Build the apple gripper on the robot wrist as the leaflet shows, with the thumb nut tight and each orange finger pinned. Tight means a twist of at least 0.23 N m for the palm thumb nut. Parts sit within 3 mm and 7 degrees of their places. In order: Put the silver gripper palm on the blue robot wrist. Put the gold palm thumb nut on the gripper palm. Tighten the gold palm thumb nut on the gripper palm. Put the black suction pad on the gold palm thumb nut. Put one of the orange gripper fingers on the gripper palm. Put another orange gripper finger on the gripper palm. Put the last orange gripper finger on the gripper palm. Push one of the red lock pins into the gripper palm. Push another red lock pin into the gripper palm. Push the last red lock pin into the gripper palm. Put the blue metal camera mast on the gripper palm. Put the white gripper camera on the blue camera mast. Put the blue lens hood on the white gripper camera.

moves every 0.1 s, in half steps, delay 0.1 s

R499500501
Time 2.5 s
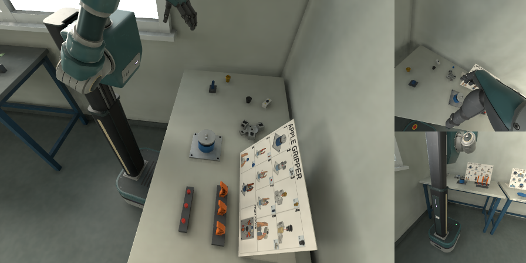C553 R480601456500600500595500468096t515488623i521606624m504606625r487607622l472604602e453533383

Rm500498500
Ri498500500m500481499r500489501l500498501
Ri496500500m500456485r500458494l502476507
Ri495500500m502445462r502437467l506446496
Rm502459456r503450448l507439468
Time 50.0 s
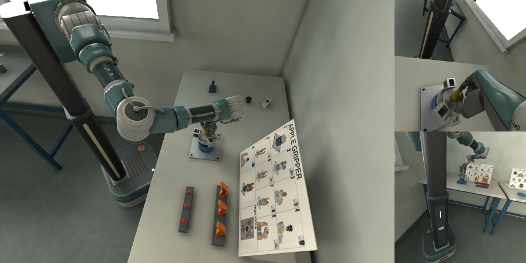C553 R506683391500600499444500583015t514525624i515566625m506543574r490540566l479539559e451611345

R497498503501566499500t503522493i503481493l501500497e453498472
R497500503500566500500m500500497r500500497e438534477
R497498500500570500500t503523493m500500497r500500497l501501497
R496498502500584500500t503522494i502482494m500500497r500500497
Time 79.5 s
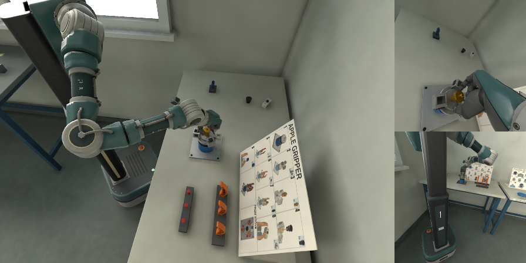C553 R506683391500600499556501583019t515523624i515571626m506544570r490540563l479539556e423621337

R500498503501396501500r500500502l500500502
R499498504500392500500m500500502
R499496501500396500500m500500502l500500502
R500496500500406500500m500500502
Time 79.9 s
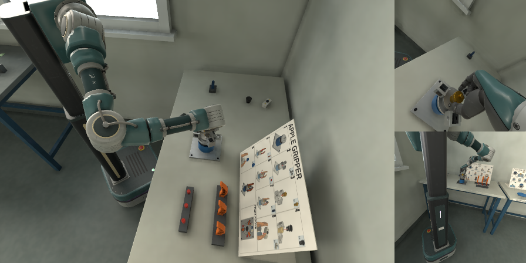C553 R506684392500600499482501598020t515522624i515571626m506544572r490541565l478539558e443616342

R499496499500412500500m500500502e565518544
R496498499500408500500
R496500502499400501500l501500500
R497498500499422501500
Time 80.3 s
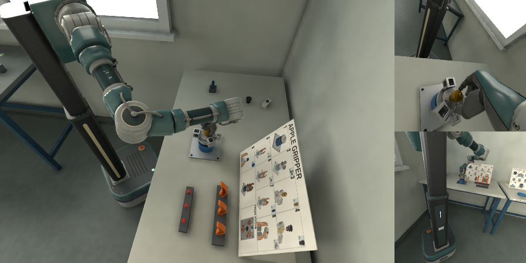C553 R506683391501600500423500564020t515523624i515571626m507543574r490541565l478539559e456620351

R499498501499464501500
hold
Rr500500501
hold
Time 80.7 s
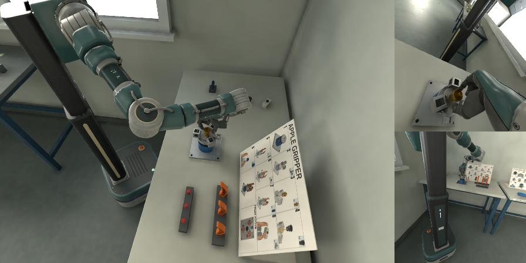C553 R507683391500600500409500542020t515523624i515571626m507543574r490541565l479539559e458622354

hold
R496498502500506500500t500502501i500495500
R497498500500514500500t500508501i500494500e497488492
R496498499500530500500t500510500i500493499
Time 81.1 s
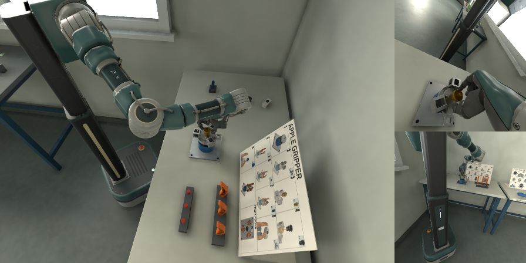C553 R506683392500600500411500545018t515524624i515569626m507543574r490541566l479539559e458621353

R494498500499546499500t500506500i500498500
R494498500499562499500t502512496i502486496m500500499r500500499l500500499
R494498500501576499500t505524491i505475491m500500497r500500497l500500497
R494498500501580499500t507534486i507466485
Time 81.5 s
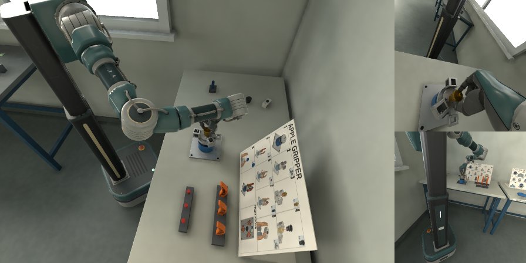C553 R506683392500600499429501570013t513527625i515566626m507543574r490541566l479539559e454617348

R496496499500578500500t507534486i505468486m500500497r500500497e450478463
R496498502500578500500t508534486m500500497r500500497l501501498
R495498503501584499500m500500497l501501498
R493498502501590499500t508534486m500500497r500500497l501501498
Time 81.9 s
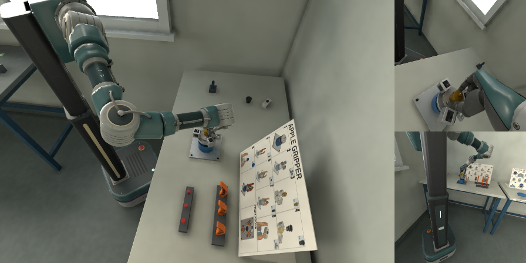C553 R507683392500600499487501599012t512527624i516564625m507544569r490541562l479540556e439613339

R494498500500582500500t509535486m500500497r500500497l500500498
R494498500500570500500
R495498503500566500500t511534486m500500497r500501497l500500498
R493498505500564500500e450520496
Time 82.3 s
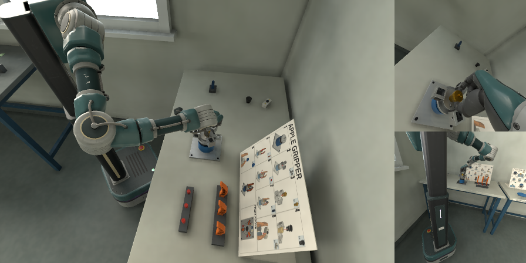C553 R507683391499600500544501590012t511527624i516564625m507544566r490540559l479540553e425616336

R493498505500564500500e448544507
R493498505500564500500m500501498r499501499l500501499e451550513
R493498505499564499500e460548515
R495498506499564499500
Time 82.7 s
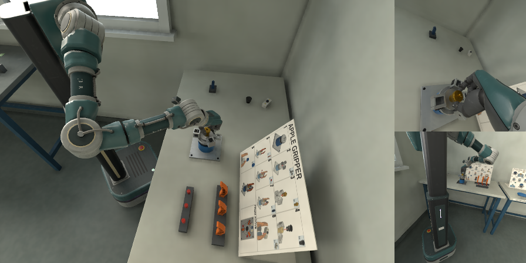C553 R507683391499600500580501560012t512527624i516564625m507544563r490542557l479541552e416625338

R495498506500566500500t511534486r500501499l500501499
R496498507500566500500
R495500509500564500500
R495500509500564500500t513534485
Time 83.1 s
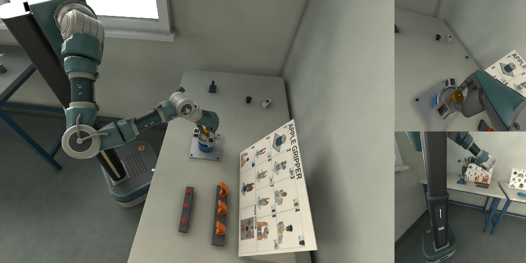C553 R507683391500600500599500516012t511528624i516565625m507545562r490543556l478542551e411638345

R496500507500564500500
R498498509500566500500
R498498509500566500500t518533486
R499498510499560501500
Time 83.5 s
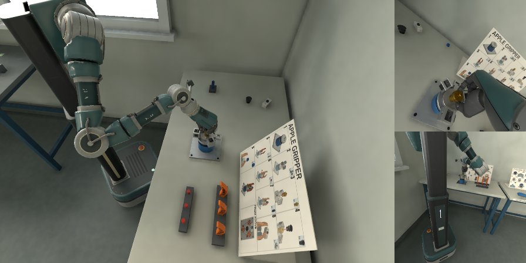C553 R506683391500600500595500469010t507530623i517564625m507545562r490543556l478542551e413651356

R499498510499546501500
R499496510500532500500t521532486i504469486
R499500501500488500500t524533486
hold
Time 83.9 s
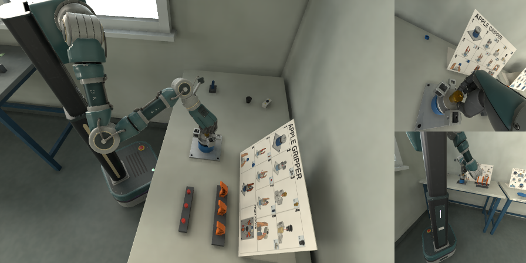C553 R506683391500600500583500444009t505530623i517564625m507545562r490543556l478542551e416655362

R499498504
hold
Rt519533485i505472488
R505500518500498500500t510519494i502484495
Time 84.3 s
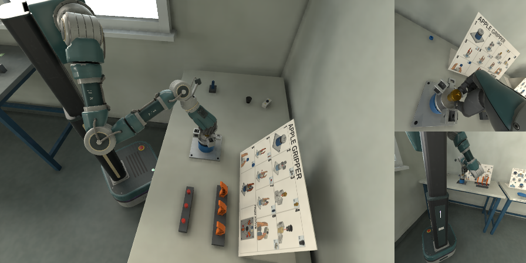C553 R505683389500600500588500453008t513530624i515562625m507545562r490543556l478542551e414653359

R507500525501494499500t499501500i500499500
R507500528503488500500t499498500i500501500
R507500525503480500500t501498500
R505500512500460500500t503499500i501498499
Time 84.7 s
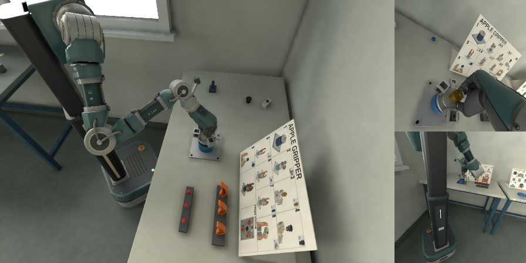C553 R507683392500600501591500458014t510527624i514568626m507545562r490543556l478542551e415652359

R500500500500424500500t501499499i501500499
R498500496500400500500t502494500i500505500m500499504r500498502l500499501
R498500496500394500500t503495500m500498507r500498506l501498505
R500498500501412499500m500499509r500500505l500498504
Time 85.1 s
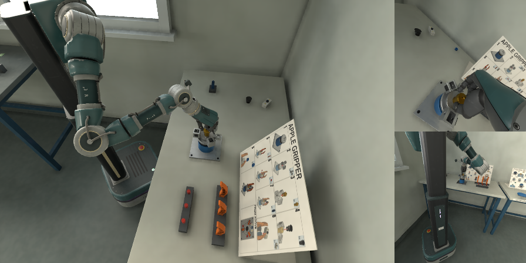C553 R507684393499600499599501515019t513522624i515568625m507544565r490541557l478541551e413635343

R501496501503452497500i500502500r500499503l501498504
Rt501501500m499501505r500500502l501498503
R497498503500498500500r500500502l501499503
Rt500503500r500500502
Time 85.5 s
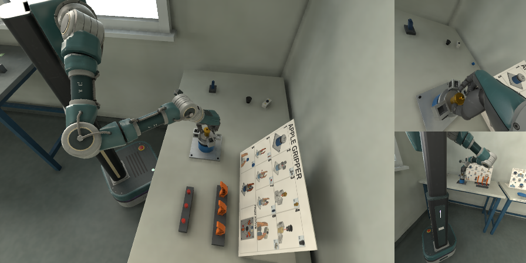C553 R507684393500600500589500545022t515520624i515571625m506543573r490541562l479538557e415629339

R499498499500502500500t500500501i500496500m500500501r500499504l500501502
R495496493500508500500t500499500i500490500
R494496492500518500500t500503500i500498500r500500502e487508502
R494498497500534500500t501516497i501489497m500500498r500501498l500500499
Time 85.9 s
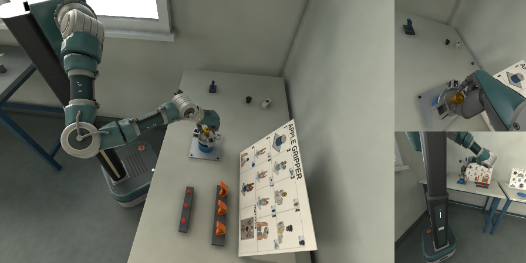C553 R507683392500600500590500543020t515521625i515568625m506543574r490540566l479539559e414629339

R497500500499544501500t502528493i503479492m500500497r500500497l500500497
R496498502499540501500t503531489i505472488m500500497r500500497l501500497
R497498500500534500500t504527490i504473489m500500497r500500497
R497498500500532500500t505524492i504475491m500500497r500500497l501501498
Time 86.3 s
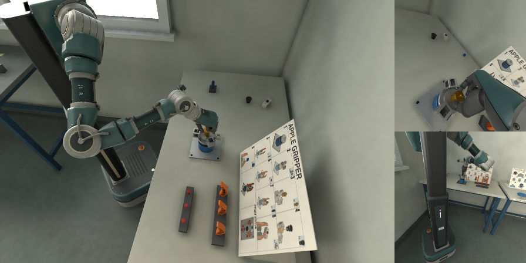C553 R506683392499600500599501514012t513528624i515566625m506543571r490540563l479539556e411638345

R497496500499534499500t507527490i505473489m500500497r500500497l501501498
R499498499499534499500t509530488i506470487m500500497r500500497l500500498
R497496497500530500500t511531488i506470487m500500497r500500497l500500498
R496496499499522501500t512531488i505470487m500500497l500500498
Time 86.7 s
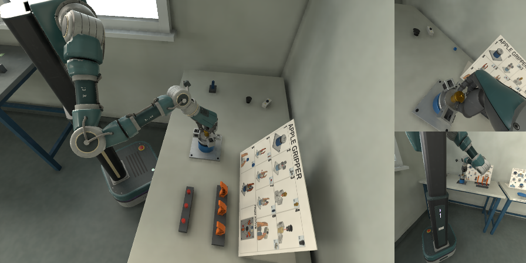C553 R506683392500600501599500490011t508528623i516565625m506544567r490540560l479540554e411644350

R496498499499514501500t514531488i505471488m500500497r500501498l500501498
R496496499500512500500
R496496499500512500500t515532487m500501498
R497498500497512500500t515531488i502470487r499501499l500501499
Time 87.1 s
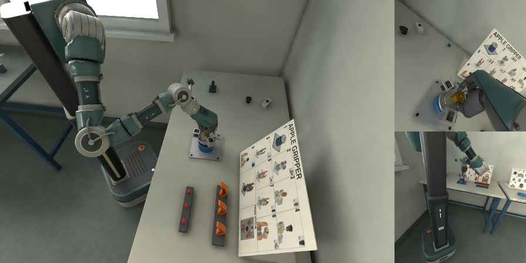C553 R506683392499600501598501480011t508529623i518565625m506544564r491541557l479541552e412646352

R496498502499510501500
R496498502500506500500t517531487i502471487r499501499
hold
Rt519532487r500502499
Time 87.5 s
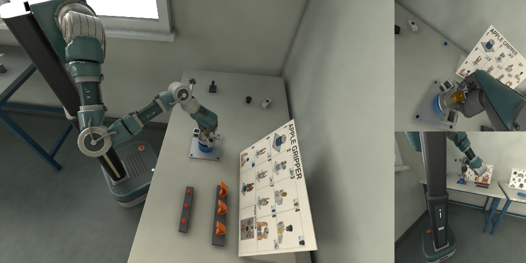C553 R506683392500600501597500474011t508529623i517564625m506545563r490542556l478542551e413648353

R497498500500500500500i505472488
hold
Rt520533486
hold
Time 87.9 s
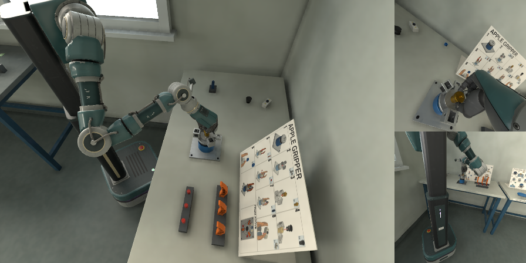C553 R507683392500600501597500475012t508528623i515564625m506545563r490543556l478542551e413648353

hold
Rt515528491i504478492
R496500502t507511498i501491498
Rt500499500i499500500
R496500502501502499500i499501500
R497500500t500498500i499501500
R497494500t501498500i500501500
